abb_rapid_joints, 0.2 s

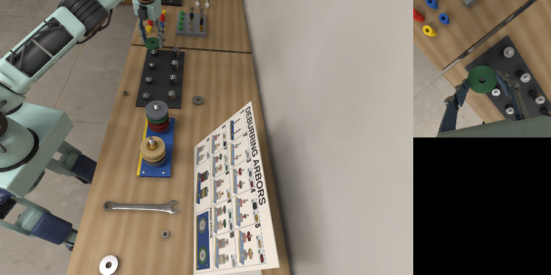R joints -59 67 49 46 -45 78 10, 200 670 95, 1 5 -100, 99 -14 0, 74. Torso joints 330. Base. Camera 600 -221 758, -6 56 -83, 97 23 9
MoveAbsJ [-58.6,66.9,49.1,45.7,-45.4,77.8,10.0], vmax, fine, tool0;
g_MoveTo 73.7;
Set_torso [330.1];
Set_base [0.0,0.0,0.0];

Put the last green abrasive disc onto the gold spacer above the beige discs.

MoveAbsJ [-51.2,59.6,51.0,58.0,-43.5,76.0,11.4], vmax, fine, tool0;
g_MoveTo 63.8;
